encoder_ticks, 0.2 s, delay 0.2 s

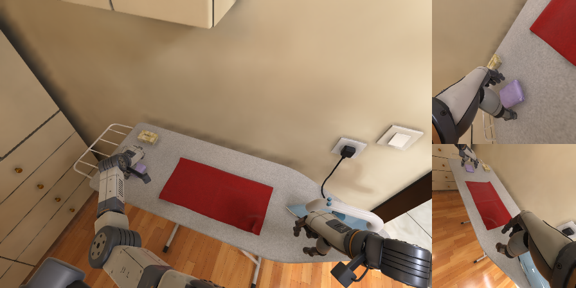R joints 67 40 -77 142 52 -74 63, 289 21 1082, -14 15 -98, 76 65 -1, 14, tips 15 26 124, 15 68 126, 7 43 74, -10 40 66, -21 39 59. L joints 10 57 8 48 66 -40 -50, 397 641 918, 0 34 -94, -100 -4 -1, 85, tips 15 3 124, 21 -96 126, 4 -96 125, -13 -98 122, -27 -94 107. Torso joints 700. Camera 73 179 1664, 58 21 -79, 35 -94 1
2812,2500,1174,3661,2636,1205,2765,14,15,26,124,15,68,126,7,43,74,-10,40,66,-21,39,59,2157,2691,2138,2591,2799,1592,1484,85,15,3,124,21,-96,126,4,-96,125,-13,-98,122,-27,-94,107,700

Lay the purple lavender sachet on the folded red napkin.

2812,2500,1174,3661,2635,1205,2765,15,15,26,124,15,68,126,7,43,74,-10,41,66,-21,40,59,2246,2660,2116,2471,2821,1618,1373,84,15,3,124,21,-96,126,4,-96,125,-12,-97,122,-28,-98,106,700
